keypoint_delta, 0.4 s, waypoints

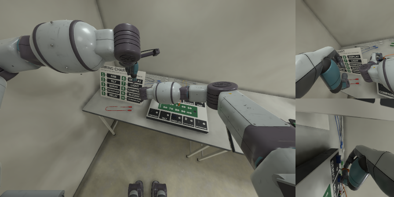R 136 665 620, 81 58 11, -7 -9 99, 0, tips 26 44 133, 28 69 136, 9 56 79. L -83 352 431, 0 100 0, 34 0 -94, 9, tips 24 -37 133, 26 -80 135, 8 -54 93. Base. Head 0 51. Camera 740, 0 78 63, 100 0 0

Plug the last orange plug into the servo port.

R499508501501499497501500497t501505498i501496498m500500500 L500500500501501496498501505t500500500i500500500m500500500 E500499
